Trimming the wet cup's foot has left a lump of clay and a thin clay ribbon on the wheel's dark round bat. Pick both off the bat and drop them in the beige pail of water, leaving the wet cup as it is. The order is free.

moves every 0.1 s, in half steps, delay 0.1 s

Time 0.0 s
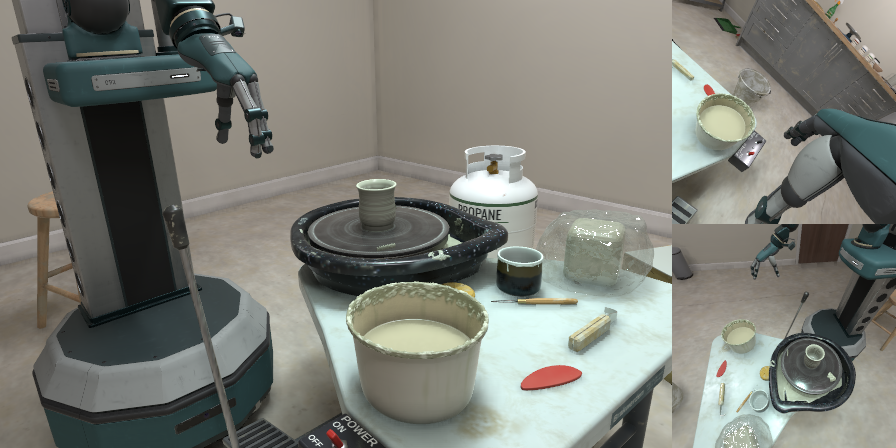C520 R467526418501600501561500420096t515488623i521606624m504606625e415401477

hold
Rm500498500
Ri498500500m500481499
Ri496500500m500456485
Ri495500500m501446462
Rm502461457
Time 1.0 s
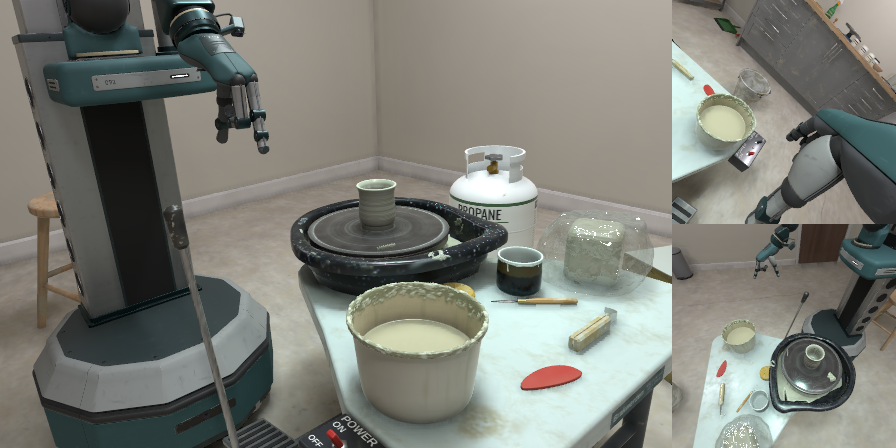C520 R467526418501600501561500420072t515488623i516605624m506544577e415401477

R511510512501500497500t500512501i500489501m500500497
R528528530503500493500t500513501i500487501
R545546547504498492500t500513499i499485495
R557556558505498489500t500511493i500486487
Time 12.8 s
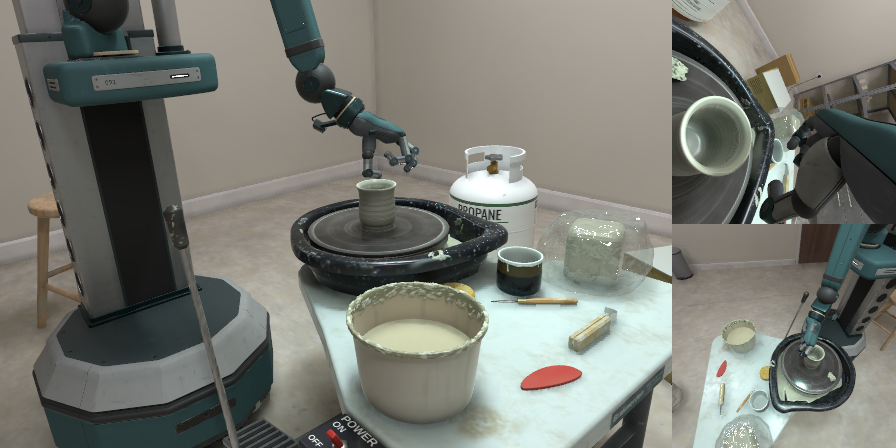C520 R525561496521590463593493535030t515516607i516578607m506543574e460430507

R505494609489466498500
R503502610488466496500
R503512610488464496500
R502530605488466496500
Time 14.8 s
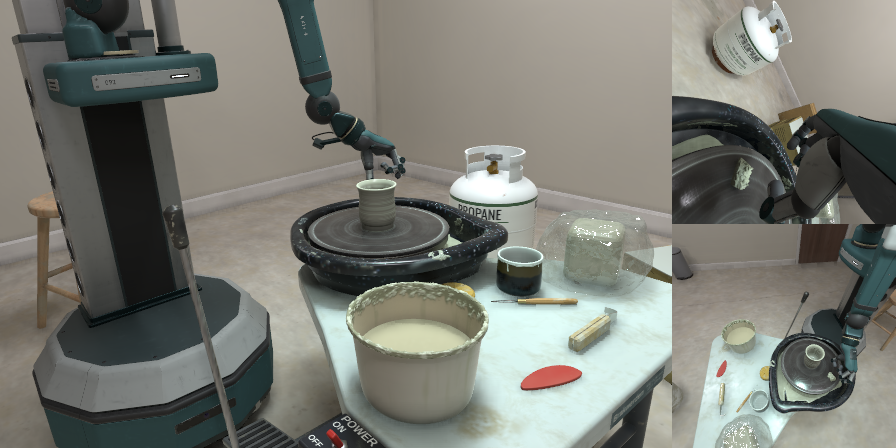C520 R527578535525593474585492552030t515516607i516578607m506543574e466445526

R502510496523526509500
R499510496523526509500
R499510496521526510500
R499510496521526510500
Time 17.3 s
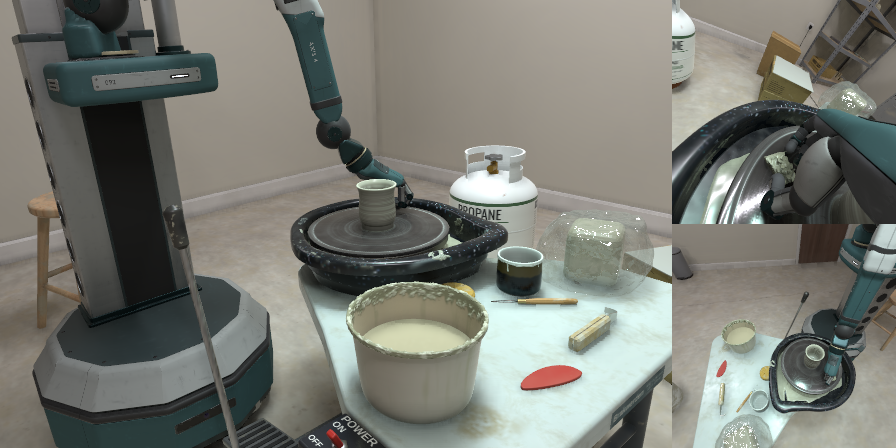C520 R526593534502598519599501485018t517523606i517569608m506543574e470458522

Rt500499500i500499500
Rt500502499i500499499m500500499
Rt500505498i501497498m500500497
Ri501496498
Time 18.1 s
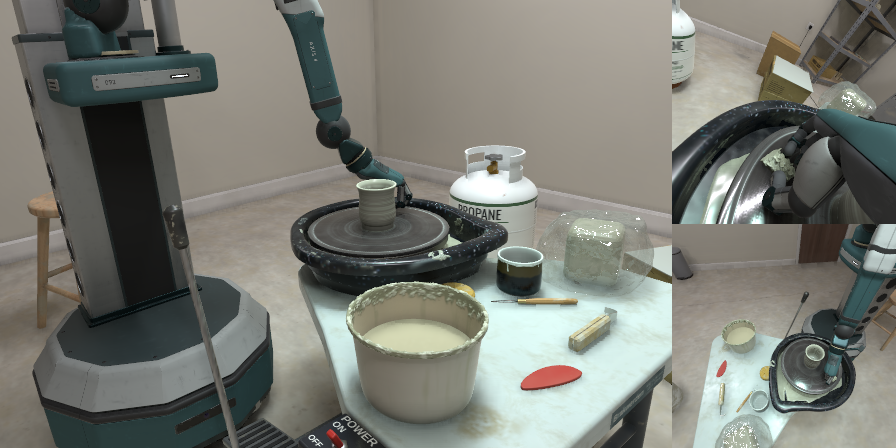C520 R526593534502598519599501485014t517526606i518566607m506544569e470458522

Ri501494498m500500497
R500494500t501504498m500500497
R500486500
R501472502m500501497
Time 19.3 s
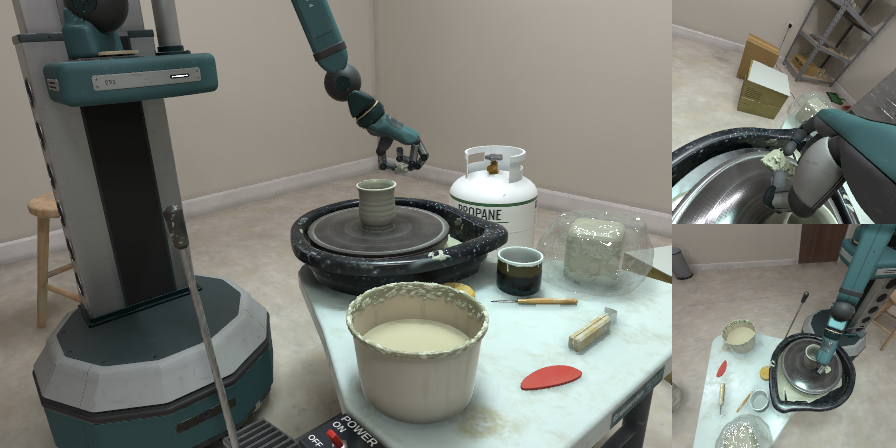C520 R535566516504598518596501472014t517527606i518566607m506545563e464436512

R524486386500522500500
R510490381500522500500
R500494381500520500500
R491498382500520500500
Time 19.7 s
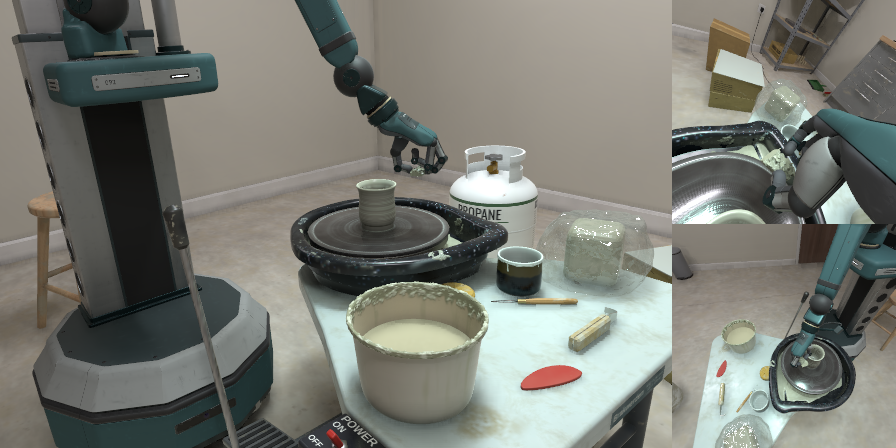C520 R538563492507598518591502458014t517527606i518566607m506545563e463437500

R484500382500520500500
R479502381499522498500
R477504382499522498500
R475504383500520500500
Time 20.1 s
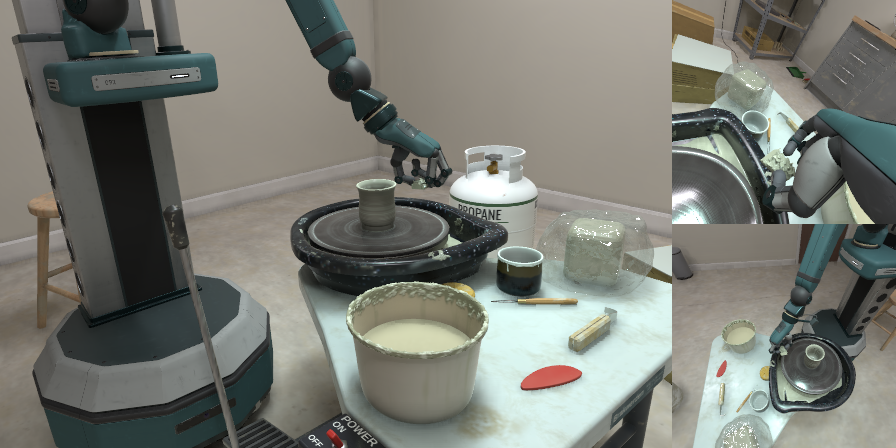C520 R535564469510598517583501444014t517527606i518566607m506545563e460438489

R474504382498520501500
R473504383500520500500
R474504382500520500500
R475504383500520500500
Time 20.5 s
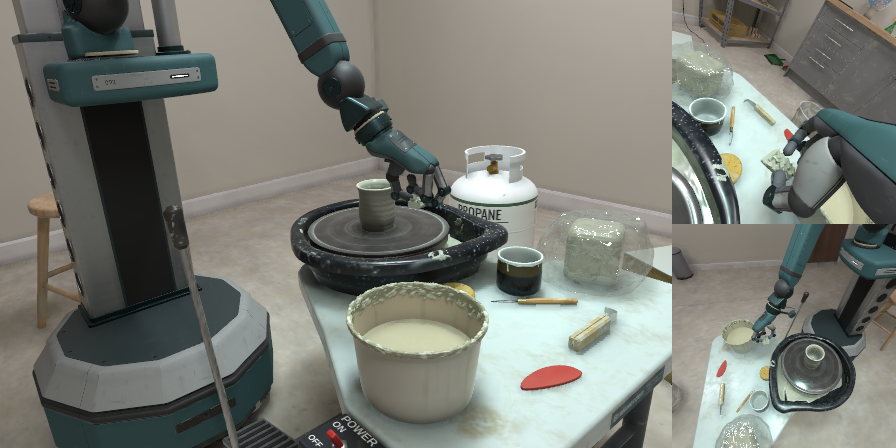C520 R530565445512598515574502433014t517527606i518566607m506545563e456441477

R473504383500520500500
R473506383499518498500
R474508384497518499500
R475518386500518500500
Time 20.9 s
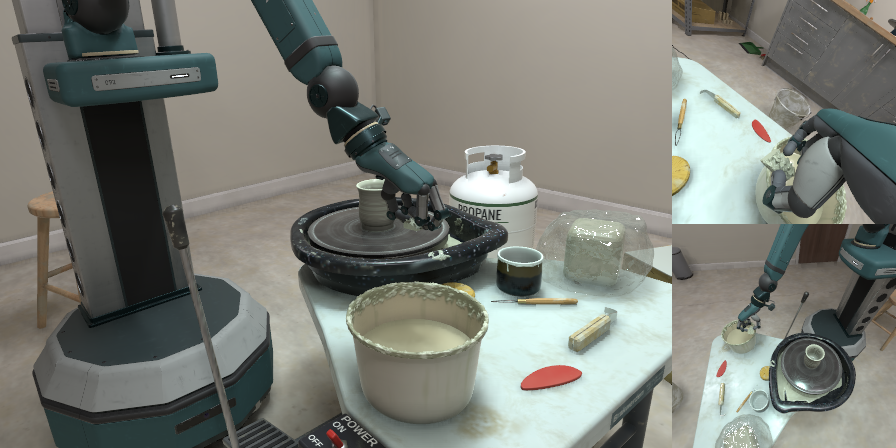C520 R525566422514598513564501423013t517527606i518566607m506545563e452446467

R475530391500516500500
R479554405500514500500
R480572426499510498500
R487576456499506498500
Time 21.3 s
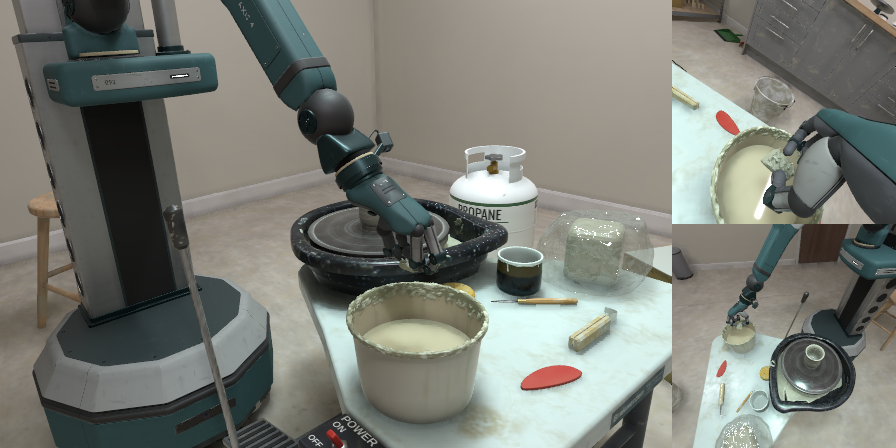C520 R521576403515598512556502417013t517527606i518566607m506545563e450460458

R494566480
R498540494
hold
hold
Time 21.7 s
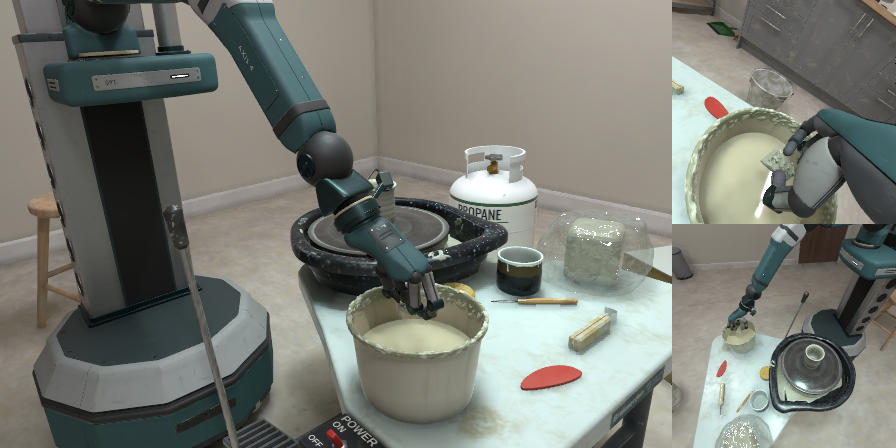C520 R521585400515598512555501416013t517527606i518566607m506545563e449470457

hold
R500500500500500500500t500503499i500495499
R500498500t500501500i500498500
R500496500t500499500i500501500
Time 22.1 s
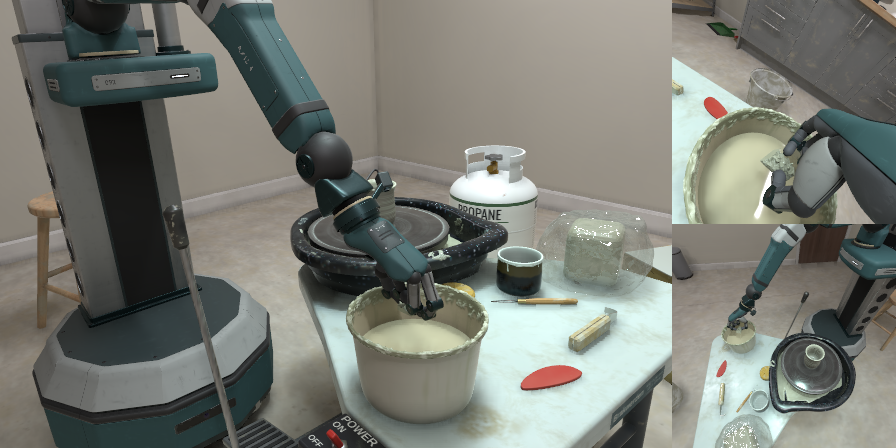C520 R521585400515598511555501416013t517527607i517566608m506545563e449469457

R498490501t500496501i500504500
R498474501t500494501i500506500
R497452502t498489504i498515506m500499505
R491430508t497486511i498516513m500498507
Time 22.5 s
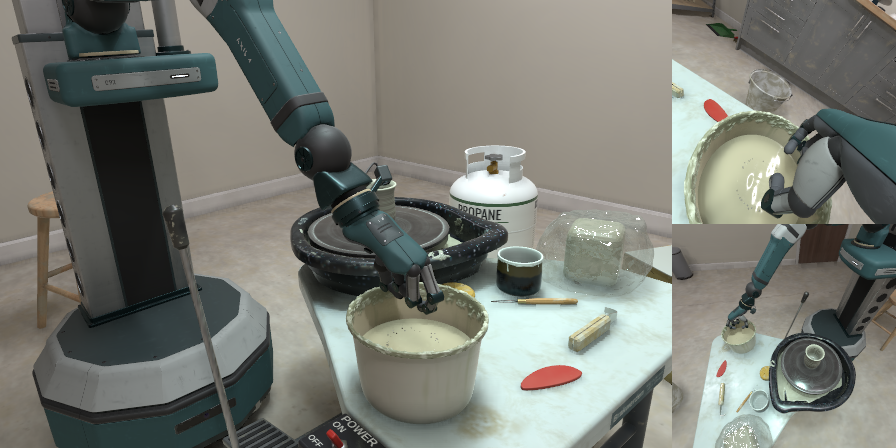C520 R520580400515598511555501416024t517520609i517574610m506544564e449464457

R483416514t498486512m500499507
R469412526t498491509m500500506
R457416537t500496503i500503502m500501504
R449424545t499499501m500501503
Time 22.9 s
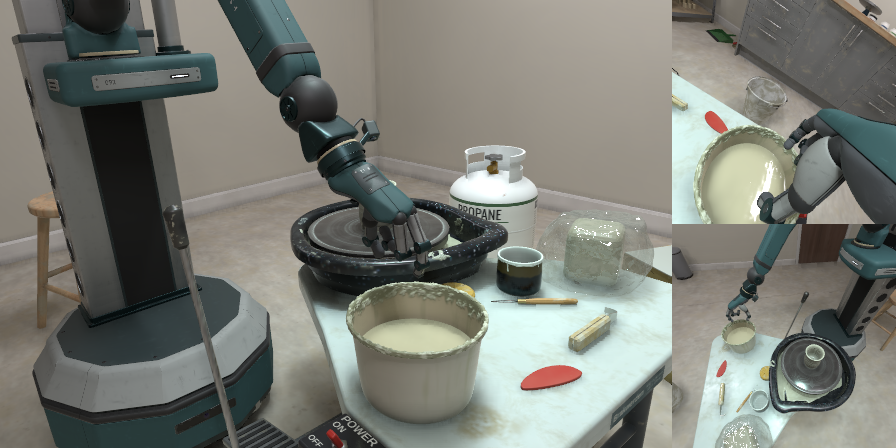C520 R514563405516598511555500416044t514506621i515586621m506543573e446444460

R444434549t501500500
R450448544t501499500m500500501
R461462534
R479480519
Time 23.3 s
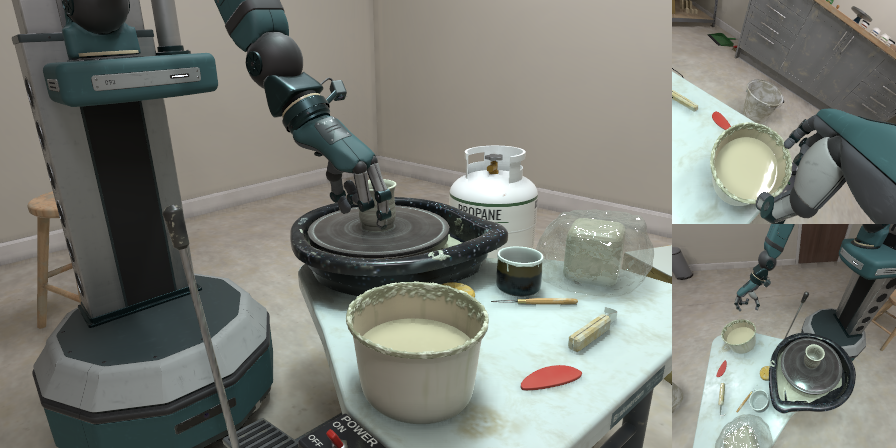C520 R504551414516598511555500416045t515506621i515588622m506544574e440428465

R493492507
hold
hold
hold
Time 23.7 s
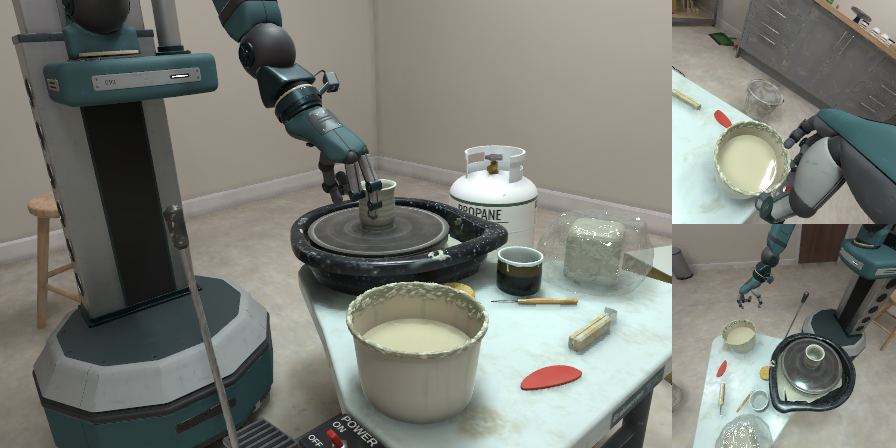C520 R503550415515598511555501416046t515505621i515588622m506544574e439427466

hold
hold
hold
hold
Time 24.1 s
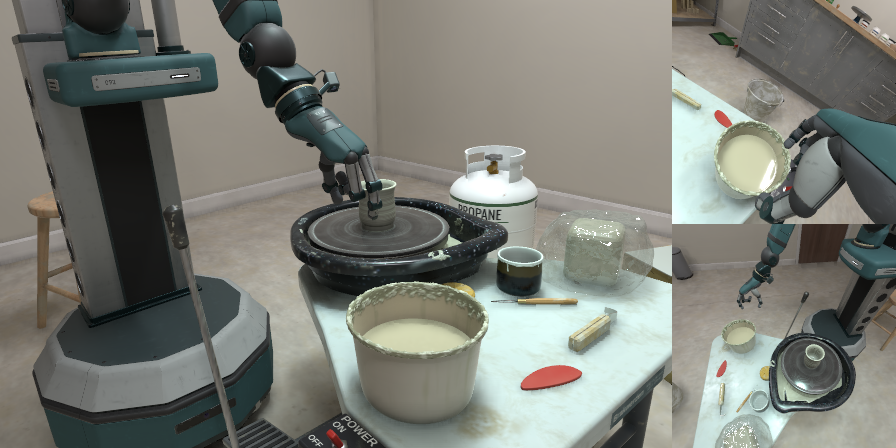C520 R503550415515598511555501416046t515505621i515588622m506544574e439427465

Rt499500500
hold
hold
hold
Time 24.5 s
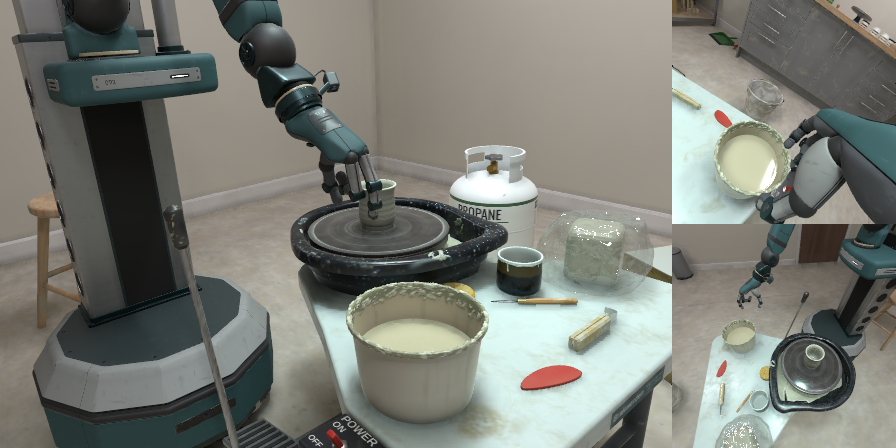C520 R503550415515598511555501416045t514506621i515588622m506544574e439427465

hold
hold
hold
hold
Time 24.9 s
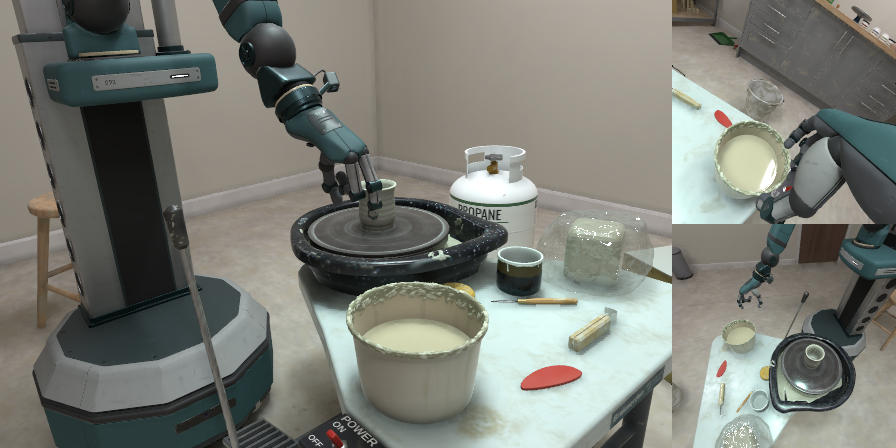C520 R503550415515598511555501416045t514506621i515588622m506544574e439427465

done
